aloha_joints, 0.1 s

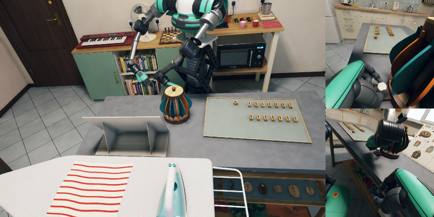R joints 31 48 -67 79 116 -51 -71, 342 -140 821, -29 26 -92, 30 94 17, 0, tips 16 35 124, 16 58 125, 6 43 74, -10 40 66, -21 39 59. L joints 62 3 -123 65 -110 104 52, 350 156 823, 42 52 -74, 77 -64 -2, 8, tips 16 -31 124, 16 -63 125, 6 -45 63, -10 -43 56, -22 -42 51. Torso joints 406. Base. Camera 1169 1057 1764, -47 -62 -63, -72 68 -13
[1.077, 0.049, -2.141, 1.139, -1.928, 1.817, 0.915, 0.09, 0.016, -0.031, 0.124, 0.016, -0.063, 0.125, 0.006, -0.045, 0.063, -0.010, -0.043, 0.056, -0.022, -0.042, 0.051, 0.544, 0.838, -1.161, 1.387, 2.028, -0.893, -1.236, 0.00, 0.016, 0.035, 0.124, 0.016, 0.058, 0.125, 0.006, 0.043, 0.074, -0.010, 0.040, 0.066, -0.021, 0.039, 0.059, 0.406, 0.000, 0.000, 0.000]

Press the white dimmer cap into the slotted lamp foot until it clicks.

[1.067, 0.042, -2.144, 1.122, -1.932, 1.809, 0.911, 0.00, 0.018, -0.045, 0.120, 0.018, -0.049, 0.120, 0.006, -0.045, 0.063, -0.010, -0.042, 0.056, -0.021, -0.041, 0.051, 0.544, 0.838, -1.161, 1.388, 2.028, -0.893, -1.236, 0.00, 0.016, 0.036, 0.124, 0.016, 0.057, 0.125, 0.006, 0.043, 0.074, -0.010, 0.040, 0.066, -0.021, 0.039, 0.059, 0.406, 0.000, 0.000, 0.000]
